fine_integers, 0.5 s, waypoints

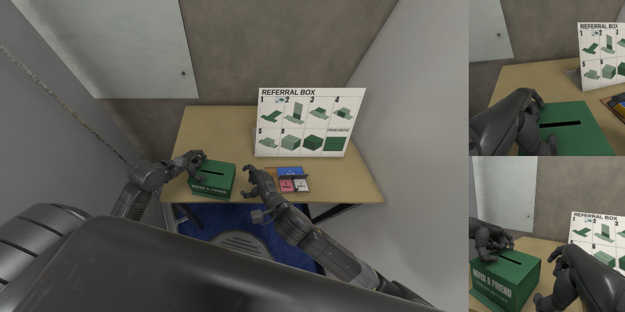R 308 45 904, 23 64 -74, 90 14 40, 45, tips 15 6 121, 15 89 122, 6 43 75, -10 40 67, -21 39 60. L 327 197 897, 16 -57 -81, -97 -26 0, 37, tips 14 -10 113, 15 -82 114, 6 -43 75, -10 -40 66, -21 -39 59. Base. Head 14 55. Camera 62 17 1421, 55 14 -82, 24 -97 0
30753,4466,90396,-16324,-22063,-10266,4515,1521,593,12072,1499,8872,12223,615,4342,7466,-980,4027,6656,-2148,3945,5995,32708,19726,89699,21194,-16304,6969,3731,1414,-1044,11263,1490,-8201,11439,620,-4348,7468,-984,-4000,6638,-2137,-3919,5940,0,0,0,2449,9604

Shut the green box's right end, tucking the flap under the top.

31434,1909,93046,-16327,-22063,-10247,5833,1596,-232,12459,1494,9514,12573,693,4341,7425,-984,4027,6660,-2129,3947,6004,34403,20759,91704,21087,-16424,7533,4205,905,-997,11703,1479,-8911,12057,614,-4363,7397,-975,-4009,6608,-2150,-3911,5968,15,-16,-4,2448,9598
